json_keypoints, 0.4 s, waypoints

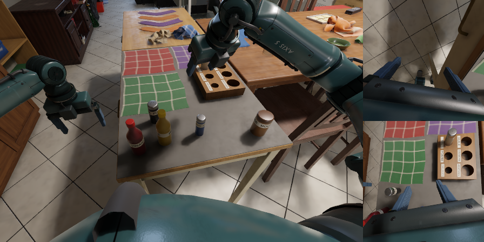R 514 -197 922, 50 8 -86, 17 -99 0, 63. L 543 195 755, 0 0 -100, 0 -100 0, 110. Base. Head -16 48. Camera 105 -22 1181, 64 -18 -74, -27 -96 0
{"right": {"points": [454.4, -206.7, 1025.6, 507.2, -155.5, 922.0, 521.2, -237.6, 922.1]}, "left": {"points": [542.8, 194.9, 874.8, 542.8, 129.9, 754.8, 542.6, 259.9, 754.8]}, "base": [0.0, 0.0, 0.000], "head": [-0.276, 0.837]}

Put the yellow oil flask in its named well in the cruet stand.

{"right": {"points": [336.1, -107.2, 1020.6, 379.7, -48.6, 916.7, 405.9, -127.7, 916.4]}, "left": {"points": [542.8, 195.0, 874.8, 542.8, 130.0, 754.7, 542.7, 260.0, 754.8]}}
